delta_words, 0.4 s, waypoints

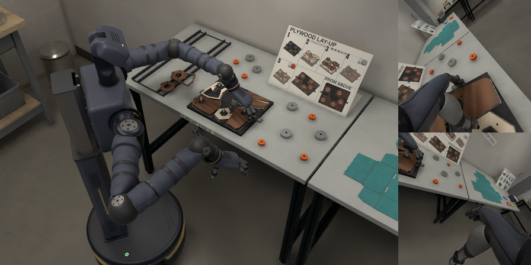R 55 1196 945, 0 100 0, 95 0 31, 96, tips 15 -12 123, 21 106 124, 4 106 125, -13 107 122, -28 104 102. L 136 1312 1371, -5 100 1, -85 -5 53, 84, tips 15 3 124, 24 -94 125, 7 -98 125, -10 -43 56, -22 -42 51. Base. Camera 1351, -3 72 69, 100 4 0

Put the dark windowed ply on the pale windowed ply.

R right 0t500500500 L left 21 up 55 away 25 ccw 7 open 7t500502500i500495500m500497500r500501503l500501503 B500500500
